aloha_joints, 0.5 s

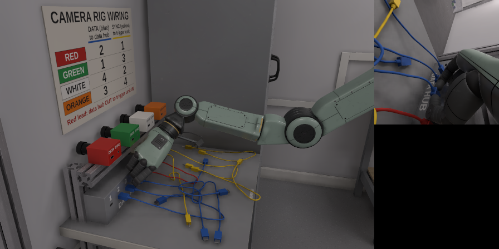R joints -23 45 57 43 -69 -100, 742 429 46, 51 27 -82, -34 94 10, 5, tips 23 37 129, 24 68 131, 8 54 76, -13 52 68. Torso joints 544. Camera 197 963 512, 53 -77 -36, -83 -56 0
[-0.402, 0.790, 0.993, 0.747, -1.210, -1.753, 0.04, 0.023, 0.037, 0.129, 0.024, 0.068, 0.131, 0.008, 0.054, 0.076, -0.013, 0.052, 0.068, 0.544]

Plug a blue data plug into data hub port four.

[-0.385, 0.838, 0.870, 0.824, -1.149, -1.832, 0.00, 0.025, 0.064, 0.115, 0.029, 0.044, 0.115, 0.008, 0.053, 0.076, -0.013, 0.051, 0.068, 0.544]
